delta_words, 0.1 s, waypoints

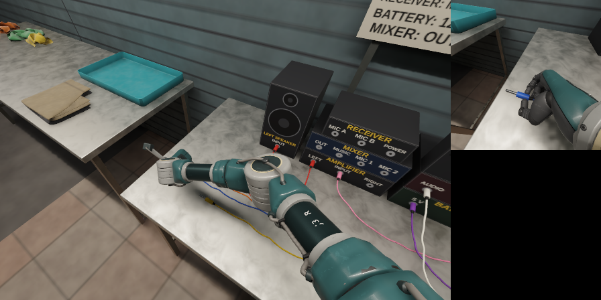R -210 655 514, -44 85 29, 54 0 84, 3, tips 18 32 107, 18 58 108, 7 43 74, -10 40 66, -22 39 60. Base. Camera 652, 0 74 67, 100 0 0

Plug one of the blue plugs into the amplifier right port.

R right 0 cw 1 close 3t501514493i503487492m500500497r500500498l501500498 B500500500
